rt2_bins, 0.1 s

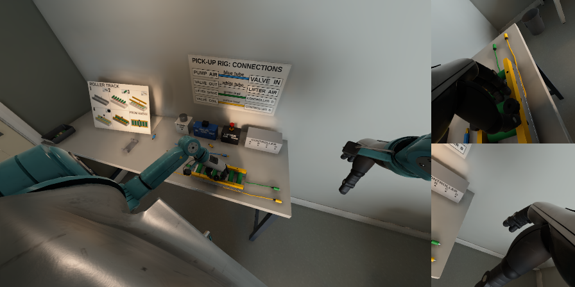R 459 -114 347, 0 0 -100, 100 0 0, 96, tips 15 -12 123, 21 106 124, 4 106 125. L 384 239 76, 0 1 -100, -56 83 1, 34, tips 16 -22 124, 24 -72 126, 6 -71 125. Base. Head 35 47. Camera 103 46 667, 56 39 -73, 57 -82 0

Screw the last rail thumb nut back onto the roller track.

0 128 128 128 128 128 128 0 128 128 128 128 128 128 128 128 128 128 128 128 127 128 173 164 128 128 128 128 128 128 128 128 128 128 128 128 128 128
